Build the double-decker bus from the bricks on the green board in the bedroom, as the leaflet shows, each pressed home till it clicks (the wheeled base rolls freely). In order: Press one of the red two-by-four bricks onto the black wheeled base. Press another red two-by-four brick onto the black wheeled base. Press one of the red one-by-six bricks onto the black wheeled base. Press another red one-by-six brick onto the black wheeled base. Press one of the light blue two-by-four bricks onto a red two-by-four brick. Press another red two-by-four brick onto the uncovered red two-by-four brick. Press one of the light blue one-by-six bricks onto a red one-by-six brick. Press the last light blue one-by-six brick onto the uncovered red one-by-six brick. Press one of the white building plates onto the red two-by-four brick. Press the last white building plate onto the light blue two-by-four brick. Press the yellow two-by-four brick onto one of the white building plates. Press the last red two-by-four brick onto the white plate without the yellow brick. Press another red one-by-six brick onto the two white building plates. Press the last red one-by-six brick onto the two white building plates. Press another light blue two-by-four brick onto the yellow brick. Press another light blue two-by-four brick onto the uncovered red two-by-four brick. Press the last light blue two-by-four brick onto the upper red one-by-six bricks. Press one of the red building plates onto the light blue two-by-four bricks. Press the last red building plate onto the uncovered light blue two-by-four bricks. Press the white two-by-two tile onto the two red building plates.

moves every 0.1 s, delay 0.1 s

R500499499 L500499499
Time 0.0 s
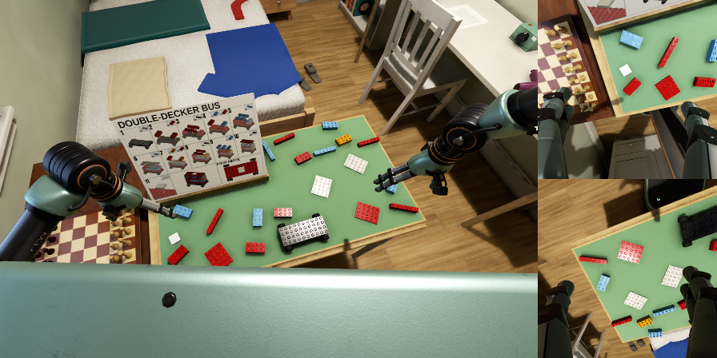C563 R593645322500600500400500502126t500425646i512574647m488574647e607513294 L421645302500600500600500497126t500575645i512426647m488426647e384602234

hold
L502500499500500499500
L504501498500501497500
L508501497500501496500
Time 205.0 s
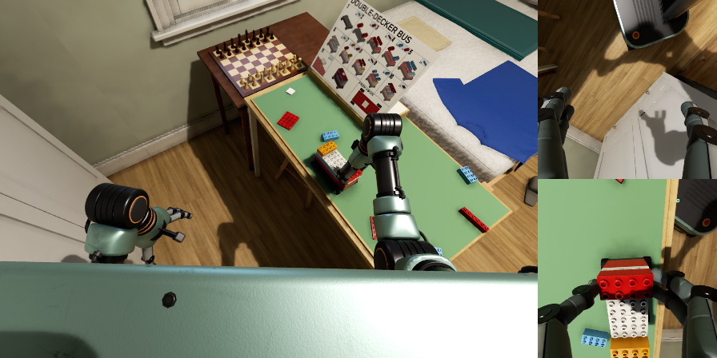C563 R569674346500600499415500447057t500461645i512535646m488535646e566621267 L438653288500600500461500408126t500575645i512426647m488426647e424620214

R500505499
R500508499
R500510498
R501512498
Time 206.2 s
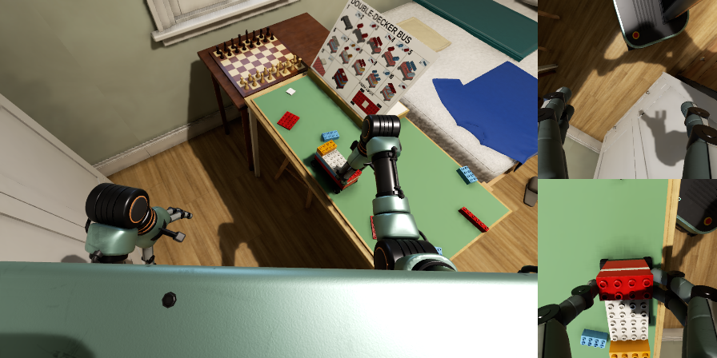C563 R569675347500600500416500446057t500460645i512534646m488534646e566621268 L438653289500600500461500408126t500575645i512426647m488426647e425620215

hold
hold
R501502498t500517497i500487498m500487498
R501500498t500499500i500499500m500499500
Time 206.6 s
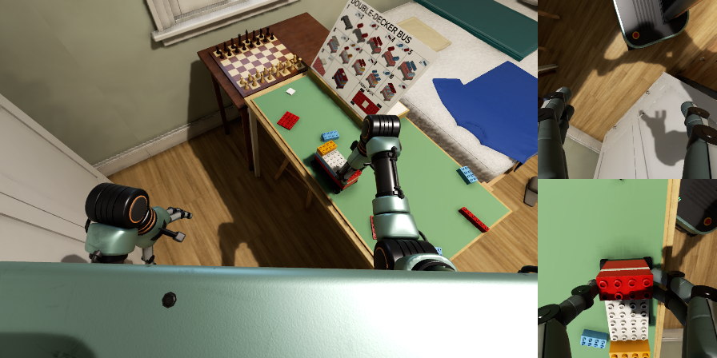C563 R569675347500600500416500446057t500460645i512534646m488534646e566621268 L438653289500600500461500408126t500575645i512426647m488426647e425620215

R501500498t500499500i500501500m500501500
R501498498t500498500i500502500m500503500
R501490498t500497500i500503500m500503500
R502481497t500493500i500510500m500510500
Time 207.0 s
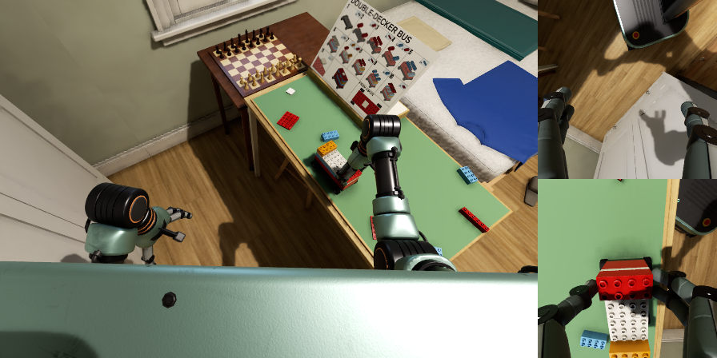C563 R569675346500600499415500447062t500457645i512537646m488537646e566621267 L438653288500600500461500408126t500575645i512426647m488426647e424620214

R508475486500503500500t500493500
R515476471500506500500t500497500
R523488458500508500500t500500501i500503500m500503500
R528499450500509500500
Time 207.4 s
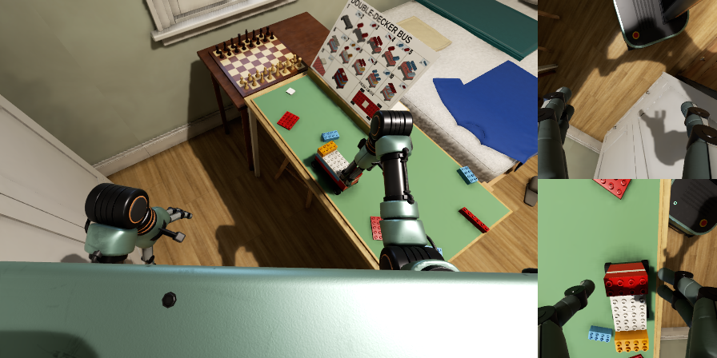C563 R573666338500600500413500451077t500451645i512545646m488545646e573623258 L438653288500600500461500408126t500575645i512426647m488426647e424620214

R530507447500510500500
R530510447500511500500
R530512447500511500500
R529512448500511500500
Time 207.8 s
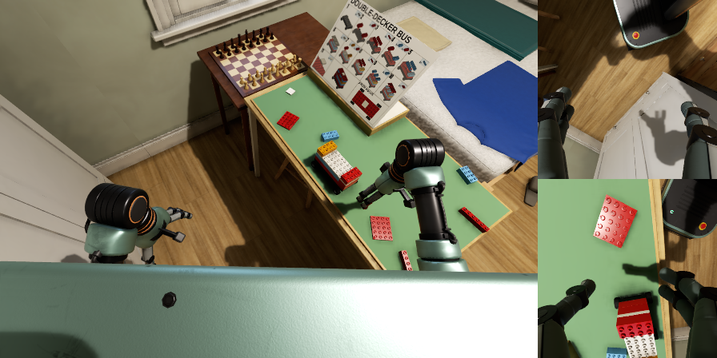C563 R583668320501600500407501462076t500452646i512546646m488546646e587622242 L438653288500600500461500408126t500575645i512426647m488426647e424620215

R528513448500511501500
R528514447500511501500
R527515449500510501500
R527516451499510500500
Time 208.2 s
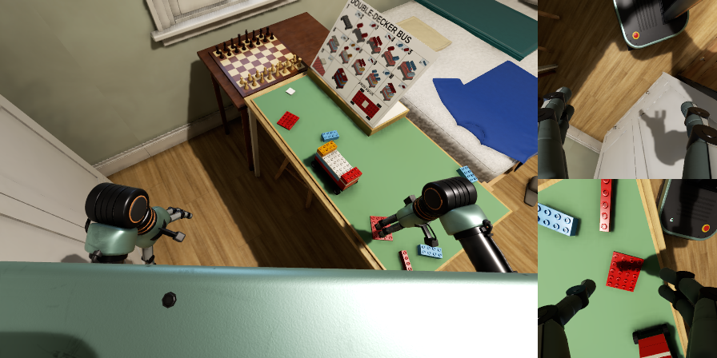C563 R596674297500600500402500479076t500452646i512546646m488546646e614601218 L438653289500600500461500408126t500575645i512426647m488426647e424620215

R524517455499509500500
R520517463500507500500
R514515474500505500500
R508512485500503500500
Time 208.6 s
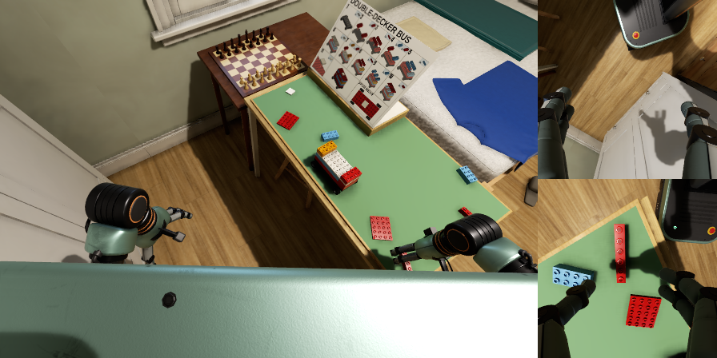C563 R606682279500600500400500491076t500452646i512546646m488546646e625584213 L437653289500600500461500408126t500575645i512426647m488426647e424620215

R503507493
hold
hold
R499502500t500504500i500495500m500495500
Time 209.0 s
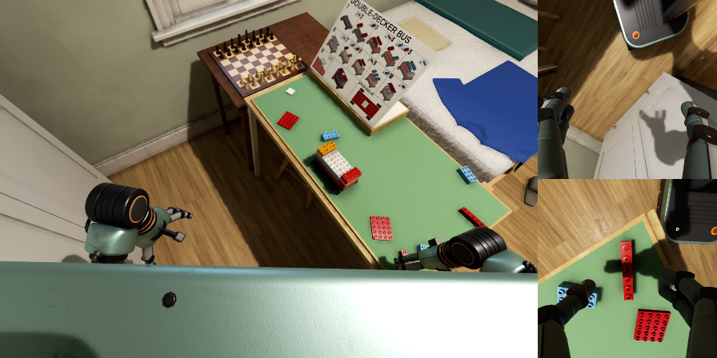C563 R607684277500600500400500493076t500452646i512546646m488546646e625584212 L437653289500600500461500408126t500575645i512426647m488426647e424620215

R499504500t500512500i500487500m500487500
R499505500
R500505500t500512500i500488500m500488500
R500505500t500512500i500489500m500489500
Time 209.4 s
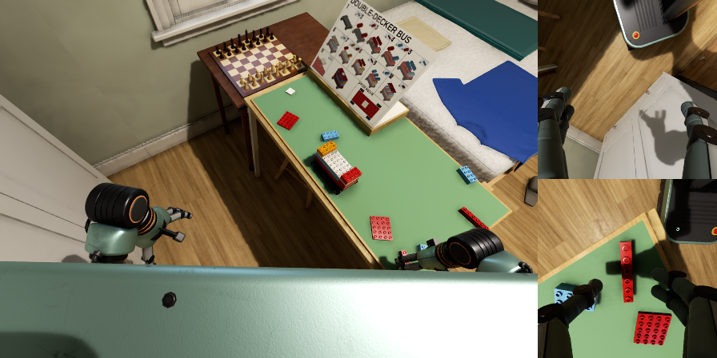C563 R607686277500600500400500493056t500462646i512535646m488535646e623587211 L437653289500600500461500408126t500575645i512426647m488426647e424620215

R500506500t500504499i500497500m500497500
R499510500t500514496i500489498m500489498
R499513499t500503499i500499500m500499500
R499513499t500513497i500491498m500491498
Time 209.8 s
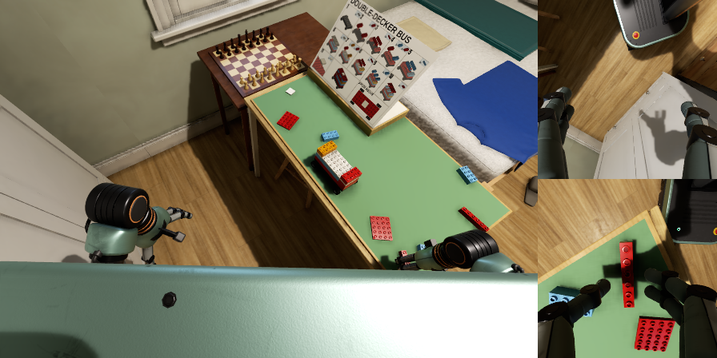C563 R607691277500600500400500493032t500476643i512525645m488525645e618593209 L437653289500600500461500408126t500575645i512426647m488426647e424620215

R499509500t500497502i500501501m500501501
R499505500t500505500i500495500m500495500
Rt500494502i500503501m500503501
Ri500502501m500502501
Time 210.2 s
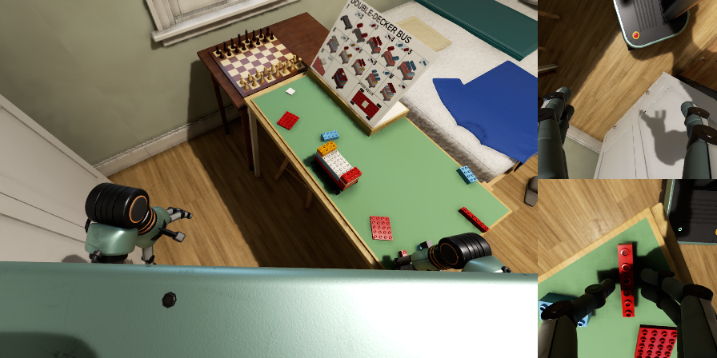C563 R607693277500600500400500493028t500478644i512523646m488523646e615596209 L438653289500600500461500408126t500575645i512426647m488426647e424620215

hold
Rt500503501i500497501m500497501
R500499500i500495500m500495500
hold
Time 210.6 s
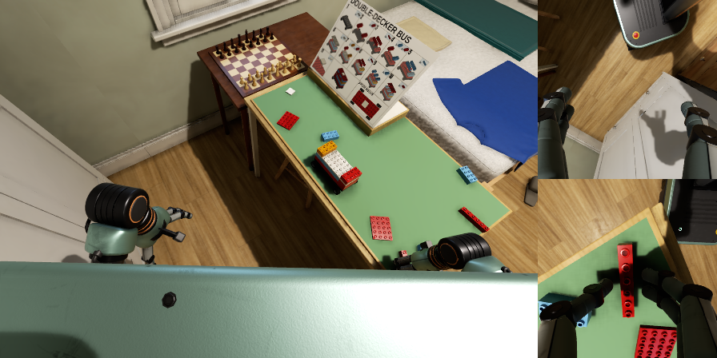C563 R607693277500600500400500493032t500475645i512524647m488524647e615596209 L437653289500600500461500408126t500575645i512426647m488426647e424620215

Rt500505500i500494500m500494500
Rt500506500i500495500m500495500
Rt500506500i500495500m500495500
Rt500506500i500495500m500494500
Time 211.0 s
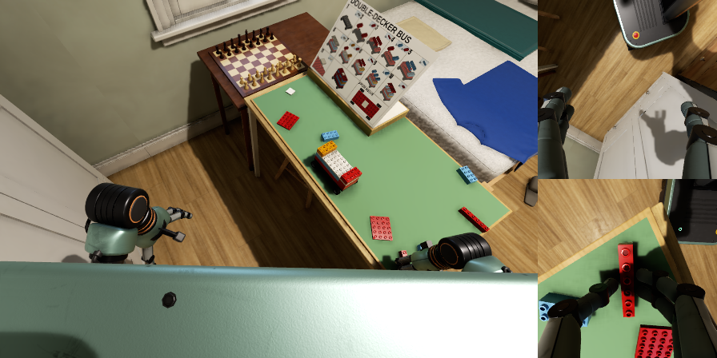C563 R607693277500600500400500493019t500481646i512518647m488518647e615596209 L437653289500600500461500408126t500575645i512426647m488426647e424620215

Rt500506500i500495500m500495500
Rt500506500i500495500m500495500
Rt500506497i500496498m500496498
Rt500517491i500487494m500487494
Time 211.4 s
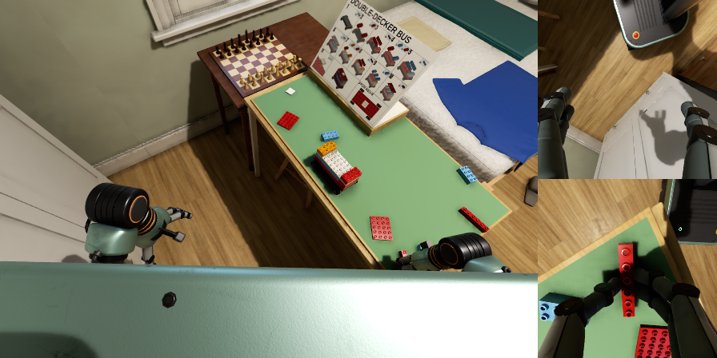C563 R607693277500600500400500493012t500485647i512515647m488515647e616596209 L438653289500600500461500408126t500575645i512426647m488426647e424620215

Rt500527485i500479490m500479490
Rt500529483i500477489m500477489
Ri500477489m500476489
hold
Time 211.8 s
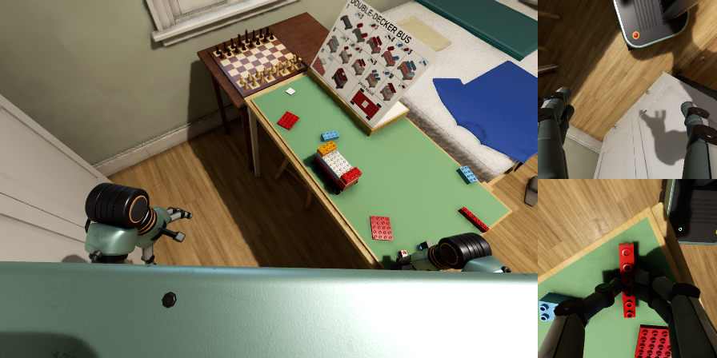C563 R607693277500600500400500493009t500487645i512514646m488514646e615596209 L437653289500600500461500408126t500575645i512426647m488426647e424620215

hold
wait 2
R500498499
R500490500
R499480501
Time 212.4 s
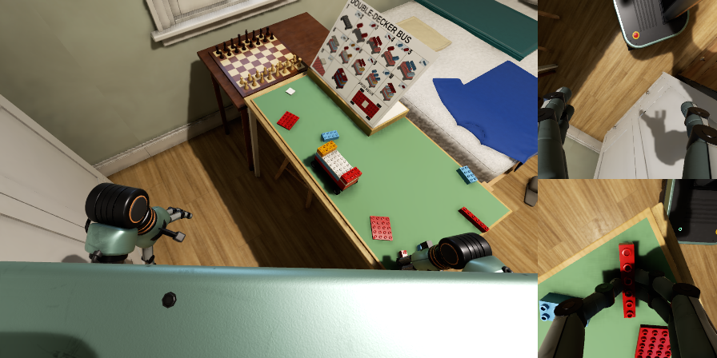C563 R607692277500600500400500493009t500488645i512514646m488514646e617594209 L438653289500600500461500408126t500575645i512426647m488426647e424620215

R495465507500499500500
R489455515500497501500
R482455525500495501500
R477460534500494501500
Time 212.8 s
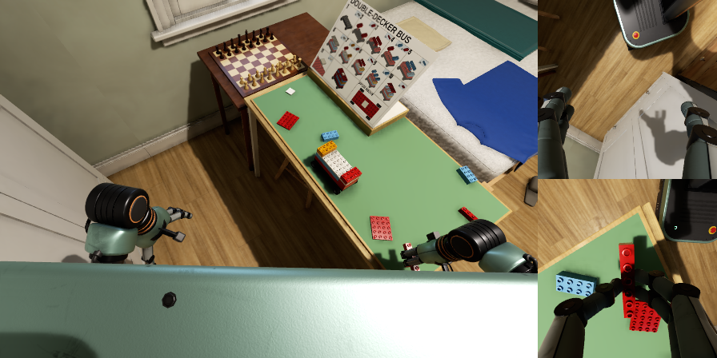C563 R605679281500600500401500490009t500488645i512514646m488514646e626585213 L437653289500600500461500408126t500575645i512426647m488426647e424620215

R473468541500493500500
R471476544499492500500
R468481546499492501500
R468485547500492501500
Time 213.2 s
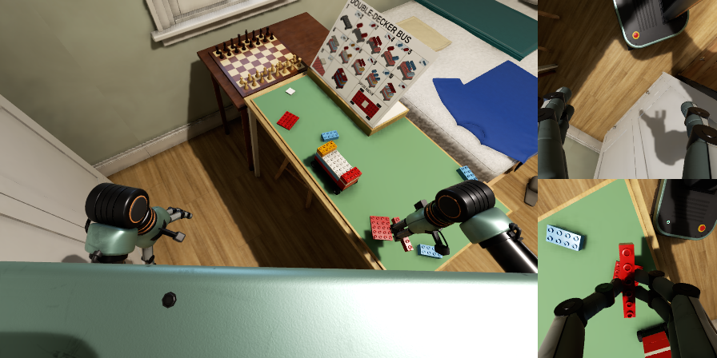C563 R592666301499600499402499478009t500488645i512514646m488514646e612606224 L437653289500600500461500408126t500575645i512426647m488426647e424620215

R468489548500492500500
R468492548500492500500
R467494548500491500500
R468496547500491500500
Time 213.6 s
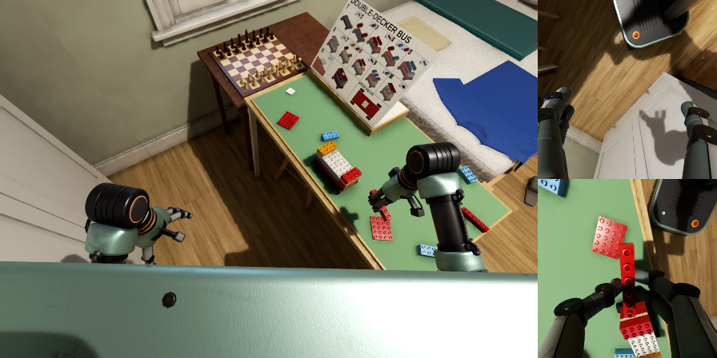C563 R579662321498600499406498467009t500488645i512514646m488514646e585622244 L438653288500600500461500408126t500575645i512426647m488426647e424620214

R467497548500491500500
R468498548500492500500
R469500547500492501500
R469502547501492501500
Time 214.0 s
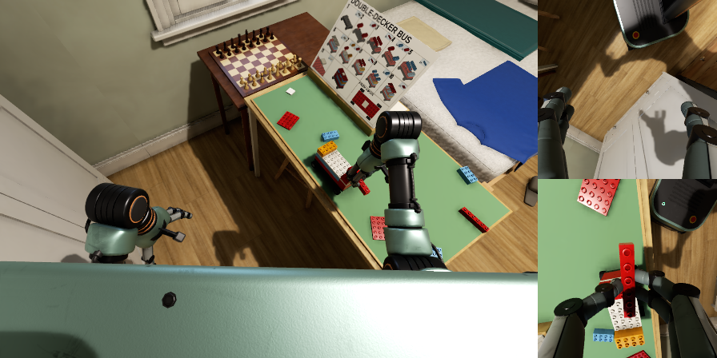C563 R566662341497600497410496456009t500488645i512514646m488514646e566622265 L438653288500600500461500408126t500575645i512426647m488426647e425620214

R472504543501492500500t500526485i500476488m500476488
R476506536501493500500
R483507524501495500500
R490508513
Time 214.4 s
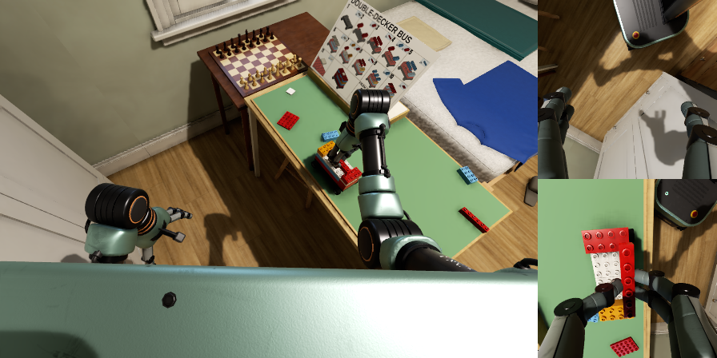C563 R557664355497600497415496447009t500488645i512514646m488514646e559617276 L438653288500600500461500408126t500575645i512426647m488426647e425620214

R496505505
hold
R501499499
R501499499500500501500
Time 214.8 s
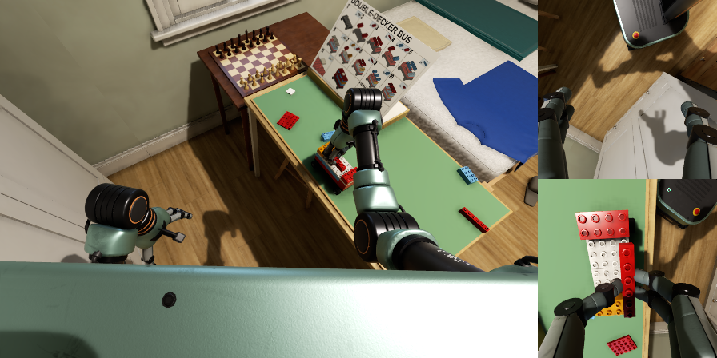C563 R555666358497600498416496447009t500488645i512514646m488514646e556615280 L438653288500600500461500408126t500575645i512426647m488426647e424620214

hold
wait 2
R500499498
R501501498499500499500
R503504497496499497500
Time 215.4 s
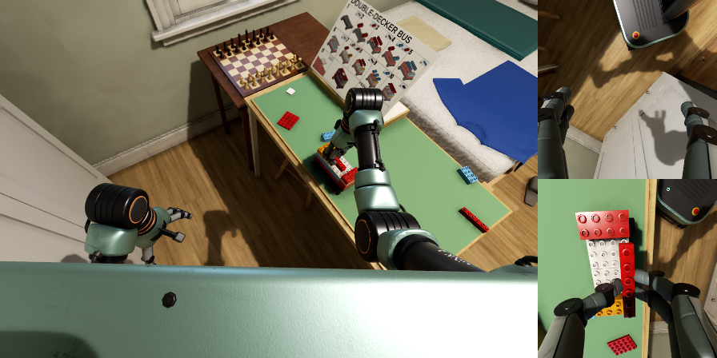C563 R555666357496600498416496447009t500488645i512514646m488514646e557615280 L438653288500600500461500408126t500575645i512426647m488426647e424620214

R503506498495499496500
R502505499
R500504499
R500503498
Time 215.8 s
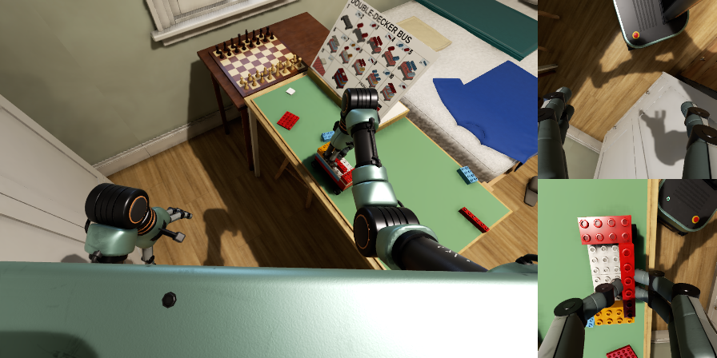C563 R556668357500600493416496446009t500488645i512514646m488514646e556614281 L438653288500600500461500408126t500575645i512426647m488426647e424620214

R500502499
R499501501
R499501502501500501500
R499502501502500502500
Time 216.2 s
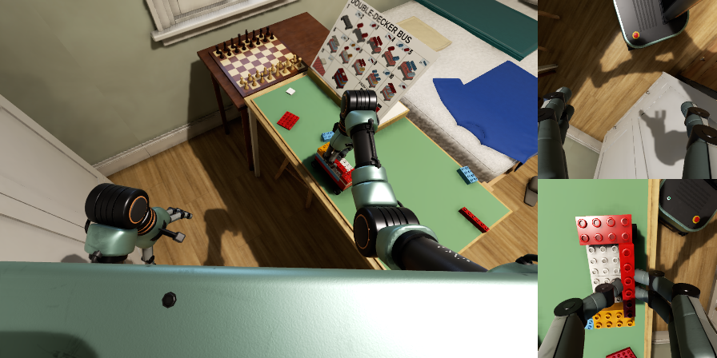C563 R556670357500600493416496446009t500488645i512514646m488514646e556613282 L438653288500600500461500408126t500575645i512426647m488426647e424620214

R500504500503500502500
R500505499503500502500
R500505498
R501503499502500501500
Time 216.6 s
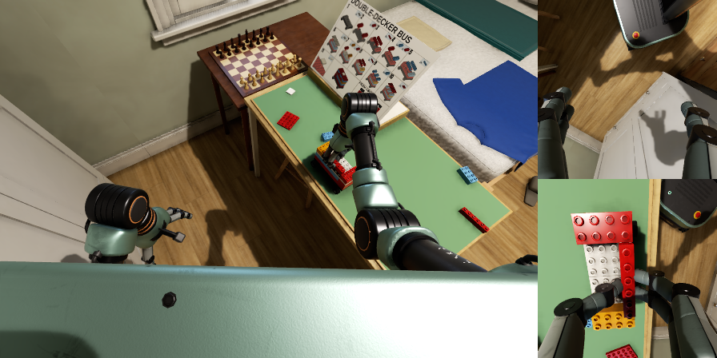C563 R555671358498600496416496446009t500488645i512514646m488514646e557614280 L438653288500600500461500408126t500575645i512426647m488426647e424620214

hold
hold
R500499499
hold
hold
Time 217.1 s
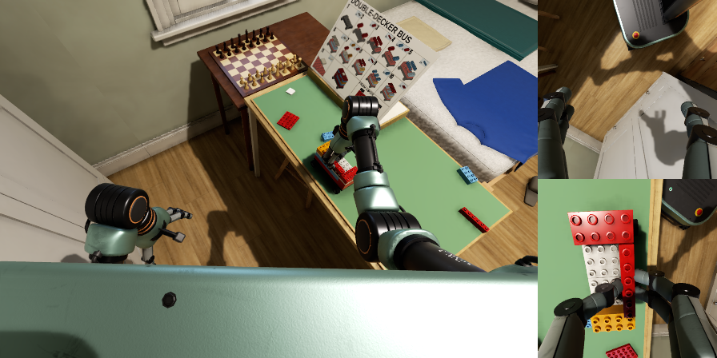C563 R556672358497600497416496446009t500488645i512514646m488514646e557615280 L438653288500600500461500408126t500575645i512426647m488426647e424620214

hold
R500500499
hold
R500501499
R500502499
R500503499
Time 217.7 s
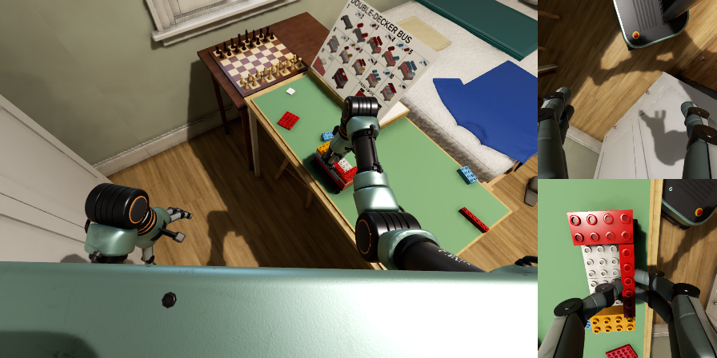C563 R556673358497600497416496446009t500488645i512514646m488514646e557615280 L438653288500600500461500408126t500575645i512426647m488426647e424620214

R500504499
R501505499
R501508499
R501509498499500500500
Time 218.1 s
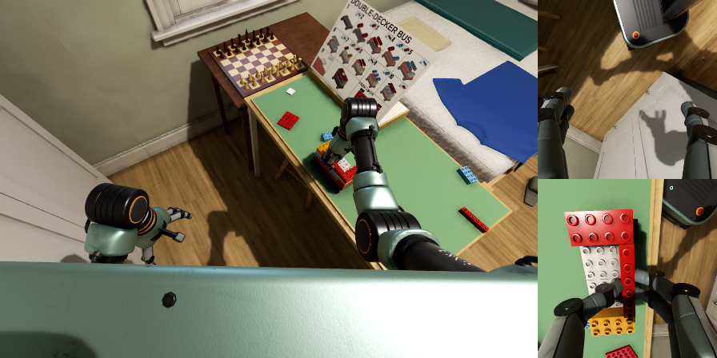C563 R556674358497600498416496446009t500488645i512514646m488514646e557615280 L438653288500600500461500408126t500575645i512426647m488426647e425620215

R501510498
R502510498
R501509498
hold
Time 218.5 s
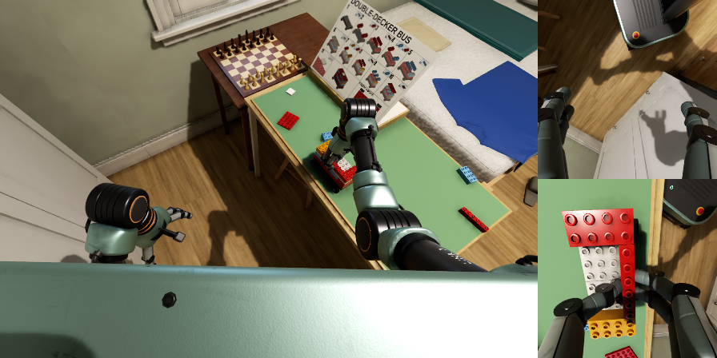C563 R556675359497600498416496446009t500488644i512514646m488514646e558614281 L438653289500600500461500408126t500575645i512426647m488426647e425620215

Rt500527484i500477489m500477489
R502506497
R502504497
hold
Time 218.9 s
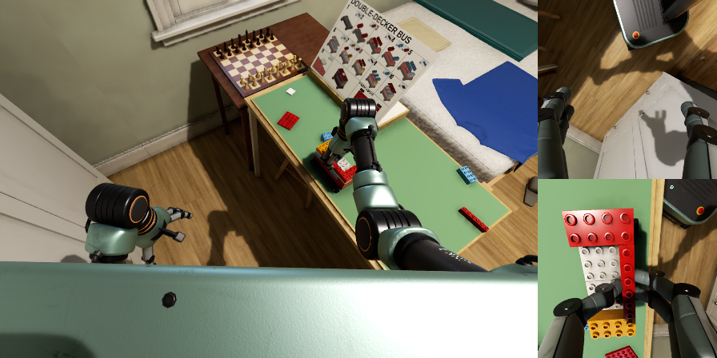C563 R556675359497600498416496446009t500488644i512514646m488514646e558614281 L438653289500600500461500408126t500575645i512426647m488426647e425620215

hold
hold
hold
R501502498t500514494i500488496m500488496
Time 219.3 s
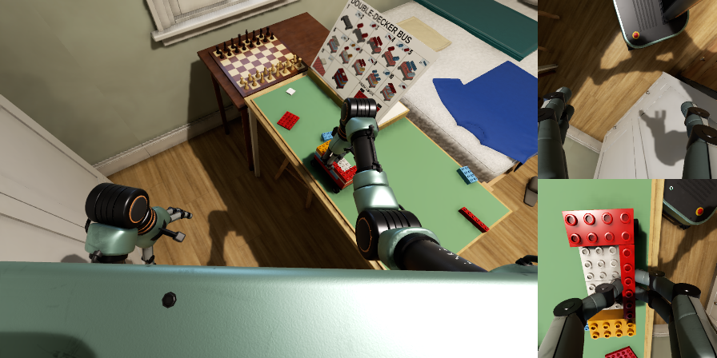C563 R556675359497600497416496446009t500488644i512514646m488514646e558614281 L438653289500600500461500408126t500575645i512426647m488426647e425620215

R501500498t500499500i500499500m500499500
R501500498t500499500i500501500m500501500
R501499498t500498500i500503500m500503500
R501491498t500497500i500503500m500503500
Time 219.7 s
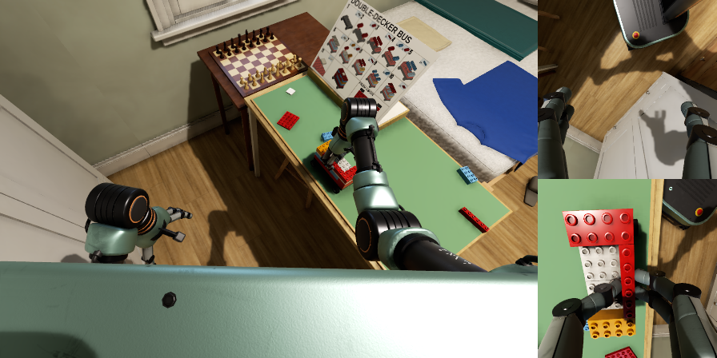C563 R555674358497600497416496446012t500486645i512515647m488515647e557615280 L438653288500600500461500408126t500575645i512426647m488426647e425620214

R503482498i500503500m500503500
R515475493
R529475486t500497500m500502500
R543485479500500499500t500497501i500501500
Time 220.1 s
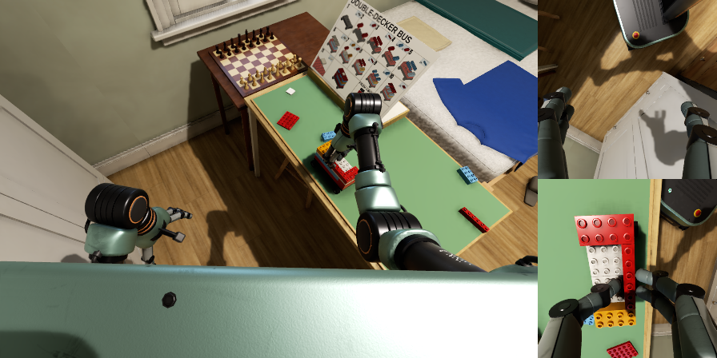C563 R560667356497600497416496446018t500483645i512519646m488518647e561616278 L438653288500600500461500408126t500575645i512426647m488426647e425620214

R552495476t500497501i500501500
R557503473500499500500m500501500
R556505474
R554506475501499500500t500499500
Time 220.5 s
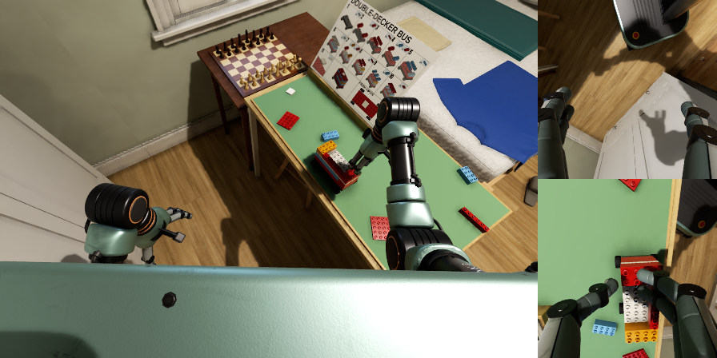C563 R577665348498600498416497445022t500480646i512519647m488519647e574618271 L438653288500600500461500408126t500575645i512426647m488426647e424620214

R555506475
R555507474
R555507474500500499500
R556509474500499499500
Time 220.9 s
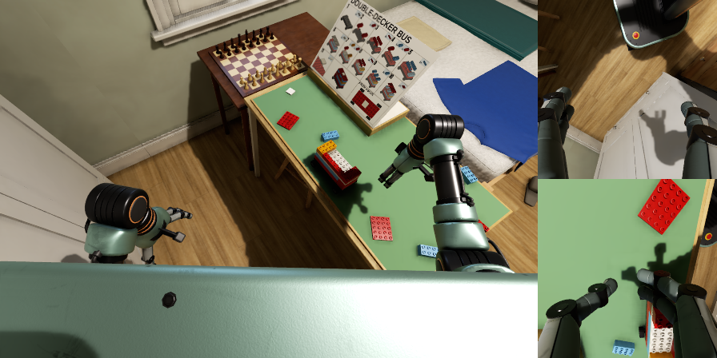C563 R602669337498600498417497445023t500479646i512520647m488520647e598614257 L438653288500600500461500408126t500575645i512426647m488426647e424620214

R555509474
R554509474
R554509474501500499500
R554510475
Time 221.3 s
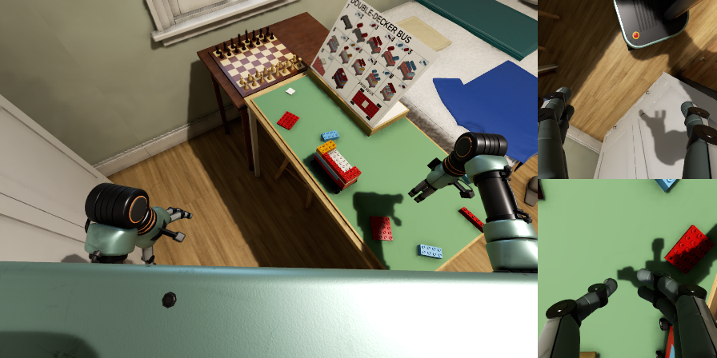C563 R625673326498600498417498444023t500479646i512520647m488520647e613605248 L438653288500600500461500408126t500575645i512426647m488426647e424620214

R553510476501499499500
R553511475
R553512474
R546512478
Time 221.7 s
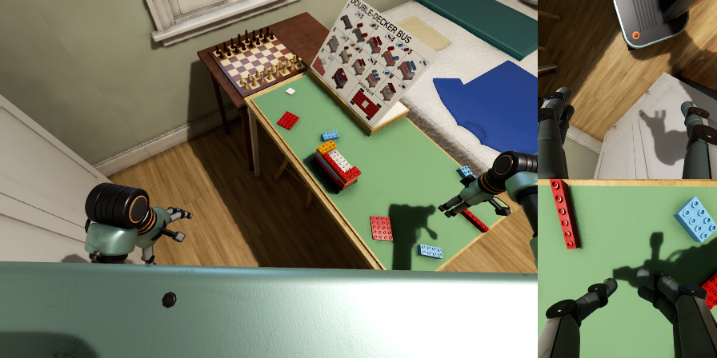C563 R645677318499600499418499443023t500479646i512520647m488520647e620599245 L437653289500600500461500408126t500575645i512426647m488426647e424620215

R541513481501499499500
R527512487
R515509492
R505505496
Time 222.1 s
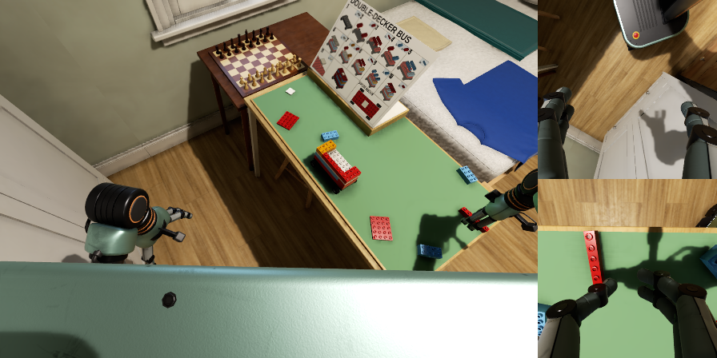C563 R661683310499600500418499443023t500479646i512520647m488520647e622596247 L437653289500600500461500408126t500575645i512426647m488426647e424620215

hold
R499499499
hold
B500499500
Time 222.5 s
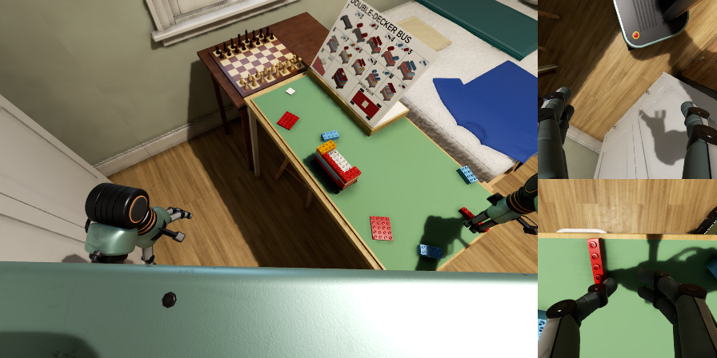C563 R663684309500600500418500443023t500479646i512520647m488520647e621597248 L437653289500600500461500408126t500575645i512426647m488426647e424620215

B504492500
B511480500
B515472500
B514475500
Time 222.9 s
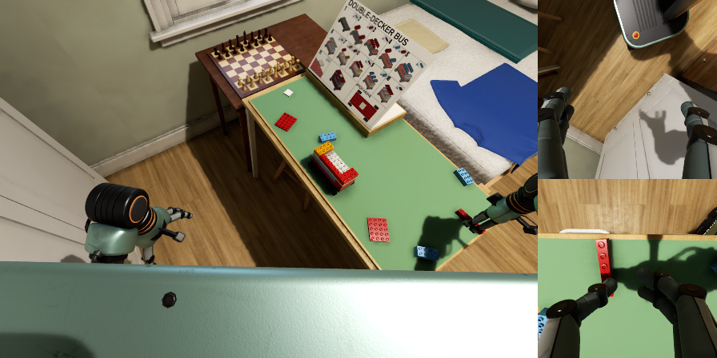C562 R664683310501600500418501443023t500479646i512520647m488520647e622597249 L439653289501600500461500408126t500575645i512426647m488426647e425620215

B508486500
hold
hold
hold
